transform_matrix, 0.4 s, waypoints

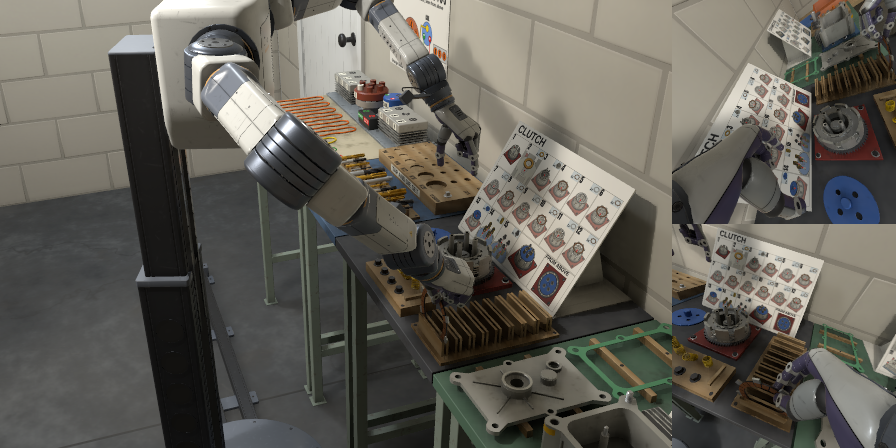R 448 -250 980, -13 36 -93, 94 33 0, 0, tips 15 40 124, 24 54 125, 7 54 125, -10 40 61, -21 40 55. L 531 172 1062, 0 0 -100, -76 64 0, 50, tips 15 -2 125, 15 -92 126, 7 -43 74, -10 -41 66, -22 -39 59. Base. Camera 291 -1412 1746, -2 89 -46, 100 1 -2
right matrix: -0.305 0.944 -0.126 0.448 0.874 0.330 0.356 -0.250 0.378 -0.001 -0.926 0.980; gripper: 0.000; thumb: 0.015 0.040 0.124; index: 0.024 0.054 0.125; middle: 0.007 0.054 0.125; ring: -0.010 0.040 0.061; little: -0.021 0.040 0.055
left matrix: -0.645 -0.764 0.004 0.531 -0.765 0.645 0.000 0.172 -0.003 -0.003 -1.000 1.062; gripper: 0.050; thumb: 0.015 -0.002 0.125; index: 0.015 -0.092 0.126; middle: 0.007 -0.043 0.074; ring: -0.010 -0.041 0.066; little: -0.022 -0.039 0.059
base: 0.000 0.000 0.000

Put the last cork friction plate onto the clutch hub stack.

right matrix: -0.305 0.944 -0.126 0.448 0.874 0.330 0.356 -0.249 0.378 -0.002 -0.926 0.988; thumb: 0.016 0.055 0.119; index: 0.023 0.048 0.123; middle: 0.006 0.047 0.122; ring: -0.010 0.041 0.058; little: -0.021 0.040 0.052
left matrix: -0.645 -0.764 0.004 0.531 -0.764 0.645 0.000 0.172 -0.003 -0.003 -1.000 1.062; gripper: 0.051; middle: 0.007 -0.044 0.073; little: -0.021 -0.039 0.059
